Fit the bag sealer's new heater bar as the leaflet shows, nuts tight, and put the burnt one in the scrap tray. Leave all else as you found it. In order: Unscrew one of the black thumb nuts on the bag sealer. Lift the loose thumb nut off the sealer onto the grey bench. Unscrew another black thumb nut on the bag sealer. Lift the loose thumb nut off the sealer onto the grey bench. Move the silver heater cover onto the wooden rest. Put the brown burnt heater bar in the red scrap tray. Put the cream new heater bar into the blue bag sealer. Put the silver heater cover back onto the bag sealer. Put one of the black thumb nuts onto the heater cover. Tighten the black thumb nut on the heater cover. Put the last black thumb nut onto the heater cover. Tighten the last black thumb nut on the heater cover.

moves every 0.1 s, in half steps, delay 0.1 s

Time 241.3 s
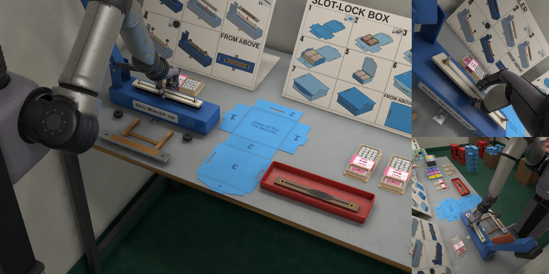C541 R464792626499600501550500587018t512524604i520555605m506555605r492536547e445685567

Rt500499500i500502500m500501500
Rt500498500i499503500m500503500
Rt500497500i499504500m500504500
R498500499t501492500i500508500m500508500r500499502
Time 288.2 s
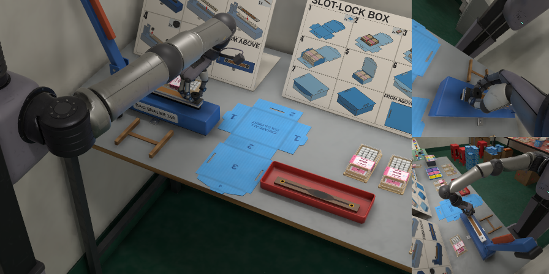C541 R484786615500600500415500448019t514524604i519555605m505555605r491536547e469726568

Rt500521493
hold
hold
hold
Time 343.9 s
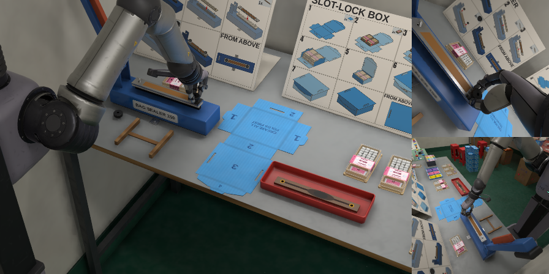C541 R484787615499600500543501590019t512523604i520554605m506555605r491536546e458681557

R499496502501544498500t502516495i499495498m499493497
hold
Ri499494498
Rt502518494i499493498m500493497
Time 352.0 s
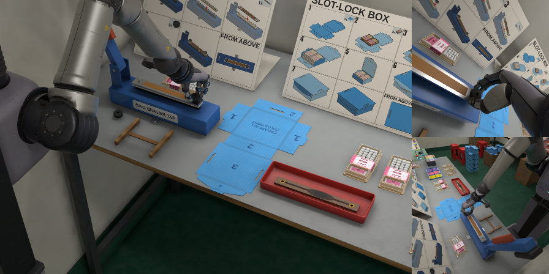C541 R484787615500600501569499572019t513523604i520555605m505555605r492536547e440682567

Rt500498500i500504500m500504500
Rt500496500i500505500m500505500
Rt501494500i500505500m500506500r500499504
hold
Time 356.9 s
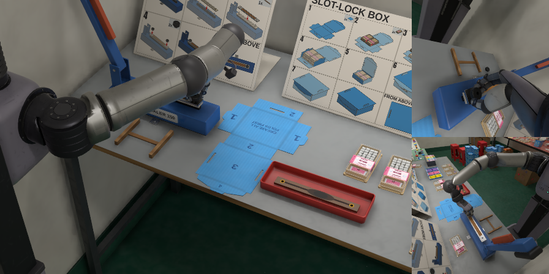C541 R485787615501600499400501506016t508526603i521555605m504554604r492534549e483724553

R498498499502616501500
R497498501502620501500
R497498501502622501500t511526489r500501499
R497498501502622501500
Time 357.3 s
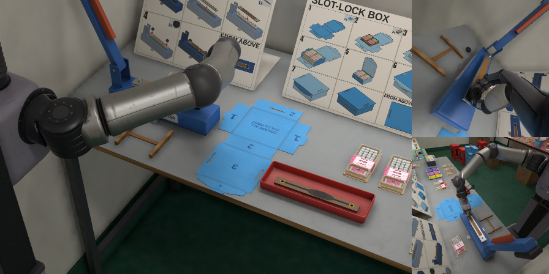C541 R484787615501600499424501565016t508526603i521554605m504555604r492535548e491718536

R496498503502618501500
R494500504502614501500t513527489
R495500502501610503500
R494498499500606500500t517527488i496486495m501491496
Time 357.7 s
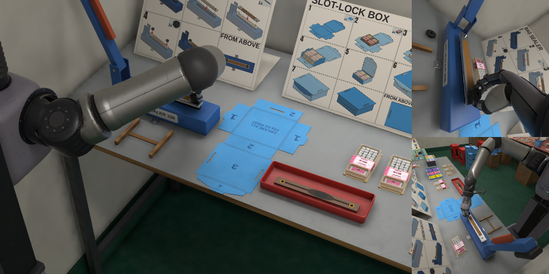C541 R484787615500600500481500598014t504526603i521553604m504553603r492536547e489704532

R499496497500604500500t521527488i497488495m500490496
R502496496499600497500
R502496496500596496500t525526488m499488495
R494494499500586496500t523523489i497484494m500491496
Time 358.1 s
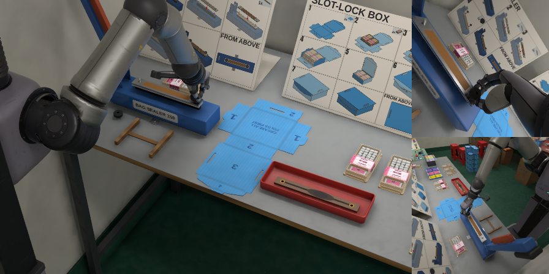C541 R485787615499600500538501593008t504531601i521555605m504550603r492536547e464683553

R486494506502568496500t510522491i497483495m500493498
R481494511501542498500t507520491
Ri498483495
Rt509515494i498485495m500495499r500501500
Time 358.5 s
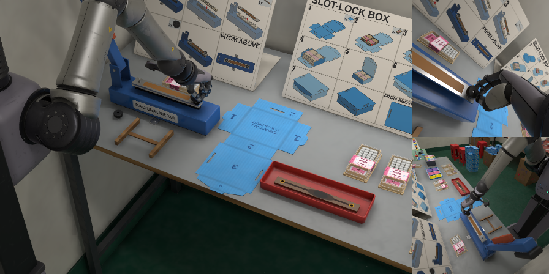C541 R486787614500600501569499572000t505537601i520553605m504545602r492536547e442682566

Rt507507498i498489497m501497500
Rt507502500i498492498m501498500
Rt507500501i499493498m500499500
Rt507496502i500497499m500502500r500499501
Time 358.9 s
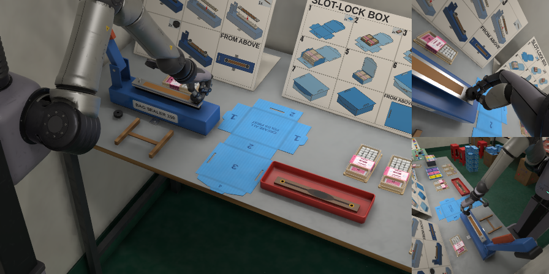C541 R487786615501600501570499571000t506539600i520551606m505547604r492537547e440682567

Rt507486503i500505499m500509501r500499504
Rt507478504i500511500m501514501r500498507
Rt507476504i500511500m501513501
Rt510474504r500499504
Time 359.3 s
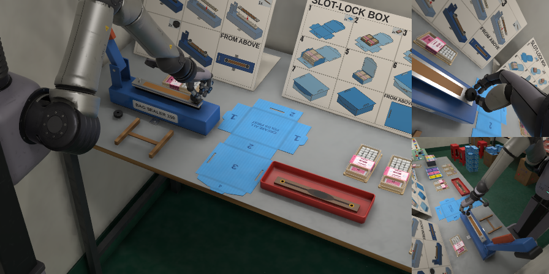C541 R486786615501600501570499572013t505532601i520558605m505558605r492535552e439682566

Rt512478503m500503500r500499503
Rt505492501
R497502501500496500500t499502500r500500501
R496502498500476500500t497506500
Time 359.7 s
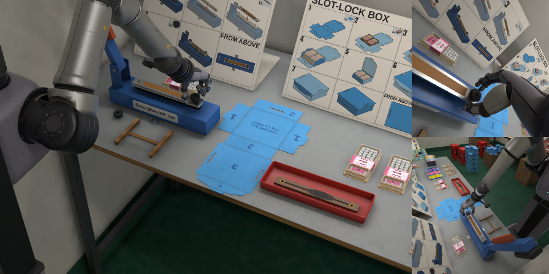C541 R485787615500600500569500572040t515510605i520563605m505563605r492534556e439683567

R496502498500450500500
R498500499499424502500
R497500501499408502500
R497498501499400502500
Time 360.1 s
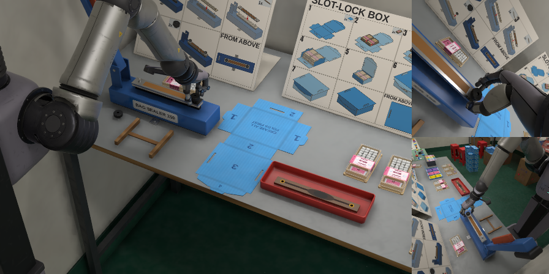C541 R484787615500600499546501589035t513515604i520563605m505563605r492534556e450681562

R497498501500398500500
R501496503503398499500e675636349
R506494501504396497500
R512494497503390499500
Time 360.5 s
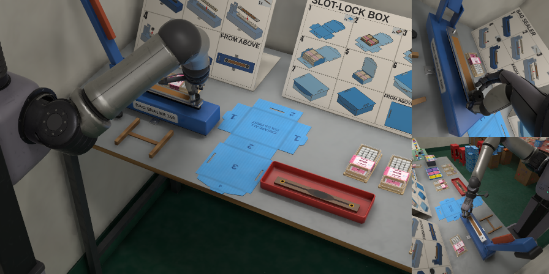C541 R483788616500600499490501599036t513515604i520564606m505563605r492534556e481693539

R509494495502380501500i500498500
R503494493501372503500
R495496496501366503500i500497499
R494496499501366503500i500499500
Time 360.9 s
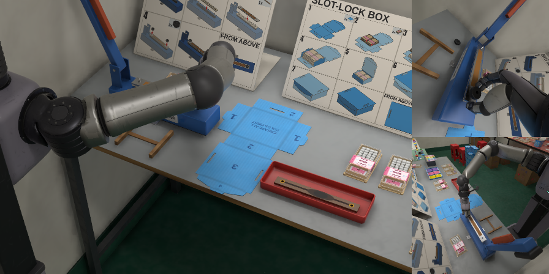C541 R485787615501600499430501571035t513515604i520563606m505563605r492534556e492715532

R493498501501370503500
R495496502501376503500i500501500
R496496500500382500500
R496498500500390500500
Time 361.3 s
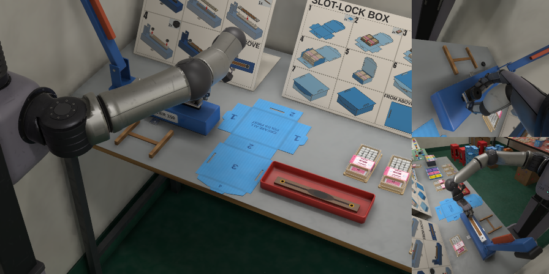C541 R485787615500600500400500505035t513515604i520563605m505563605r492534556e486723548

R496498500500400500500
R496498500498416499500
R496498500499444497500
R496496500499470497500
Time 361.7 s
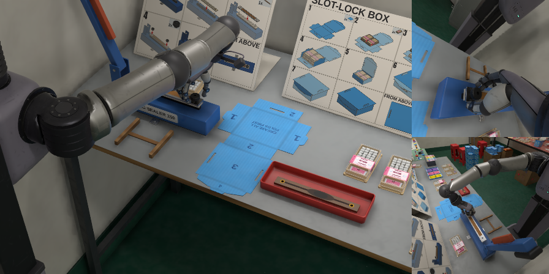C541 R485787615499600500412499452035t513515604i520563605m505563605r492534556e473728564

R496496498
hold
hold
Rt500501500
Rt500509500i500491500m500491500
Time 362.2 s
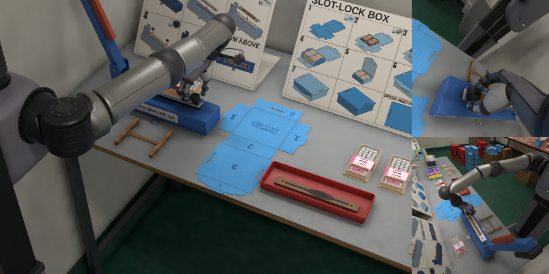C541 R484787615500600500416500445035t513515604i520563605m505563605r492534556e470729567

Rt500512500i500488500m500488500
Rt500512500i500488500m500488500
Rt500502500i500498500m500500499
Rt501515494i498494497m499494496r500500498
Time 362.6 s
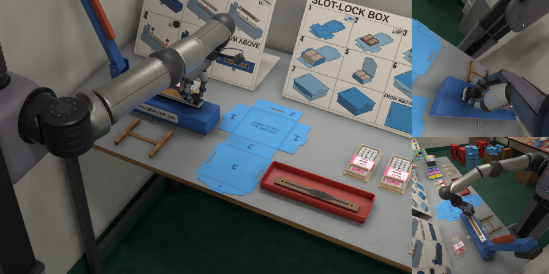C541 R484787615500600500416500445020t513523605i521555606m506555606r492534556e470729567

Rt504530486i497487494m499487492
Rt505537480i497481492m499482491r500500497
Rt505534481
Rt506535481i497479492m500480491r500500498
Rr500500498
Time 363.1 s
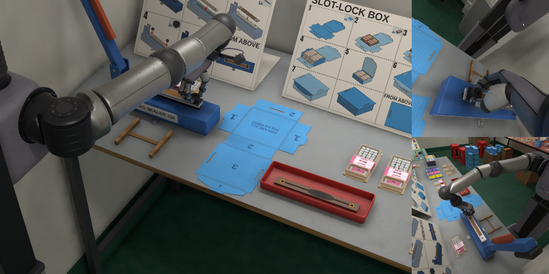C541 R485787615500600500416500445017t512526604i520555605m505555604r492534553e470729567

Rr500500498
hold
Rt505537480i498480492r500500498
hold
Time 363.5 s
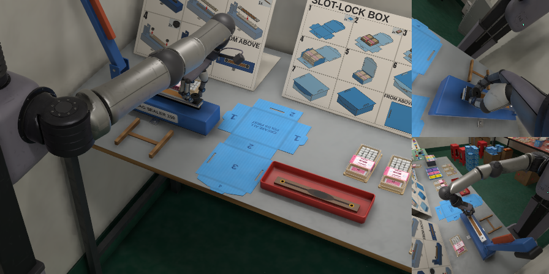C541 R484787615500600500416500445018t513525604i519555605m508555605r492534550e470729567

hold
R501498498500508500500r500501498
R501498498500516500500
R501498498500524500500
R499498497501528498500
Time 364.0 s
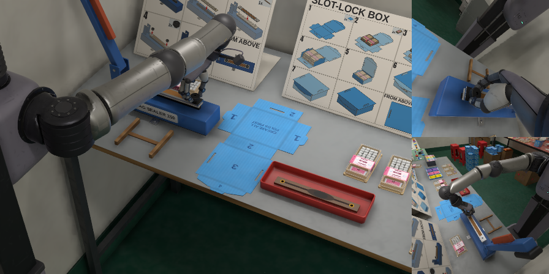C541 R484787615500600500414500449018t512525604i519555605m508555605r492535548e470729566

R499498497500530500500m496480490r500501499
R499500497500532500500
R498500499500530500500
R497498501500526500500t510536480m501483491
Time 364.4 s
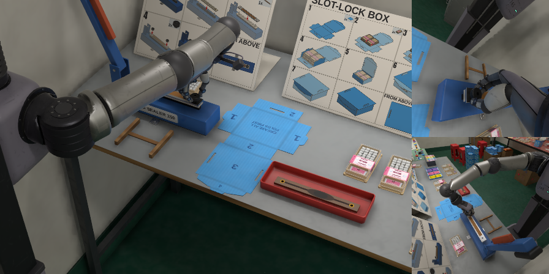C541 R485787615500600500407500464016t509526603i518555605m502553604r492536547e475727562

R497498501500518500500t511536480m503485493
hold
hold
Rt512535481m501483492
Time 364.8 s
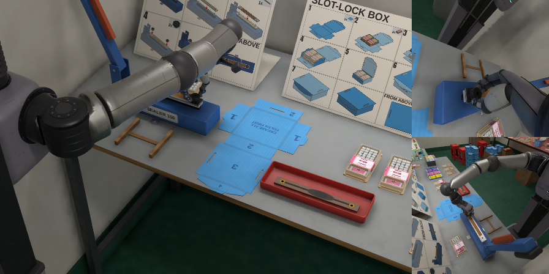C541 R485787615500600500404499473016t508526603i519555605m504553605r492536547e477726560

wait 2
R496498498501508498500
R496498498501516498500
R498498499501524498500
R498498499500526500500t513536480
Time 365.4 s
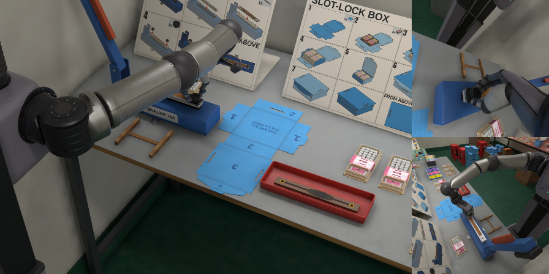C541 R484787615500600500403500477016t509526603i519555605m504553605r492536547e478726559

R498498499500526500500e522498473
R498498499500524500500
R499498497500518500500
hold
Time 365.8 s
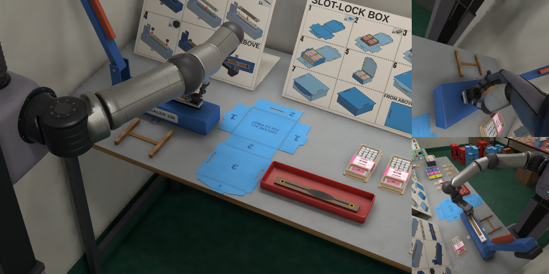C541 R484787615500600500400500490016t507526603i519555605m505553605r492536547e481725555

R498498499t516536480i498480492m500482491
hold
Rt517536480m498481490
Rt516536479m494480489
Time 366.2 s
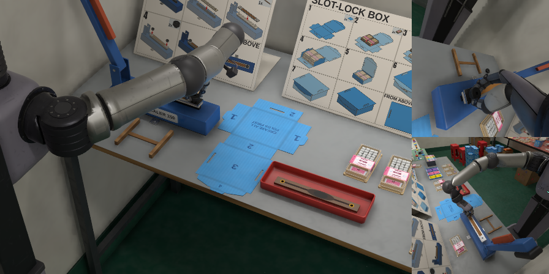C541 R484787616499600500400499494015t508526603i522554605m510554605r492536547e482725554

Rt509520493i497490497m496489495
Rt499500500i499500500m501500500
Rt500499500i500502500m502501500
Rt500498500i500503500m502502500
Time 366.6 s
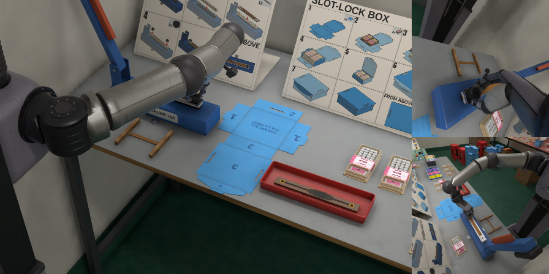C541 R484787616500600500400500494017t507525604i523554605m508554605r492536547e482725554

Rt501497500i500504500m502503500
Rt503492500i500508500m500507500r500499502
Rt505489500i498509500m497510499r500499504
Rt504493500i498505500r500499504
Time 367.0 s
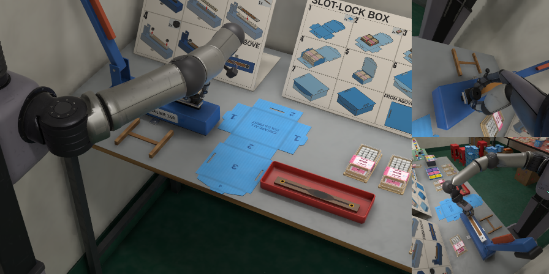C541 R485787615500600500400500495029t508519604i523561605m510561605r492535548e482725553

Rt503497501i498502500m496503500r500499505
Rm498499501r500499505
Rm498498501
hold
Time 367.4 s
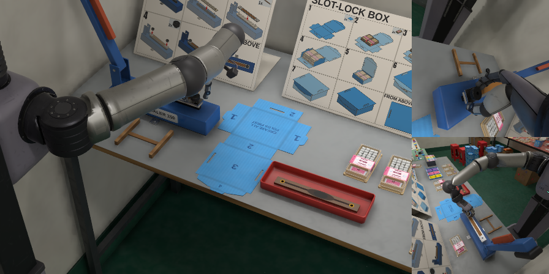C541 R485787615500600500400500495039t512514604i520565605m506566605r492534553e482725554

hold
Rt501500500
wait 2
R498486499
R497472501
R496458500
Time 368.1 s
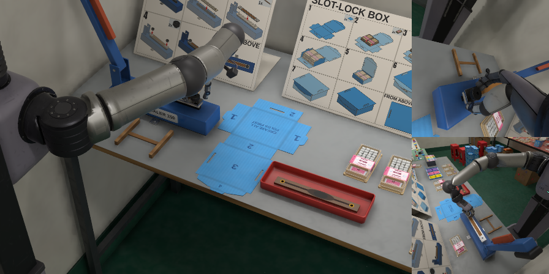C541 R484787615500600500400500495038t513514605i520565605m505565605r492534555e482725554

R489454499
R473456500501506498500
R454466502500512500500
R437476505500520500500
